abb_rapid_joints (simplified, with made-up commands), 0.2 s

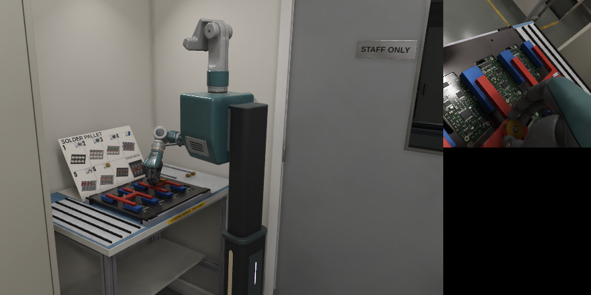R joints 42 26 -45 83 82 -94 -80, 486 -48 74, 0 0 -100, -49 87 0, 18, tips 16 31 124, 23 63 124, 6 65 124, -10 40 63, -21 39 57. Torso joints 808. Base. Camera -848 903 669, 67 -69 -26, -71 -70 2
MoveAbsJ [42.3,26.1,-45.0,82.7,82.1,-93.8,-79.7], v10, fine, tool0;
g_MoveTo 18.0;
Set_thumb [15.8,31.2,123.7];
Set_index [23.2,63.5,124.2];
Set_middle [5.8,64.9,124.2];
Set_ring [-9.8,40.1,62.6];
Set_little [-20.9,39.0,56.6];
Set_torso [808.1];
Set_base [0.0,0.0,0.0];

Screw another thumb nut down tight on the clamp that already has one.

MoveAbsJ [39.2,27.7,-42.7,87.0,79.8,-88.6,-70.2], v100, fine, tool0;
g_MoveTo 3.6;
Set_thumb [18.8,62.1,110.7];
Set_index [21.2,48.7,119.3];
Set_middle [5.9,49.0,118.2];
Set_ring [-9.9,40.3,60.4];
Set_little [-20.1,39.6,54.5];
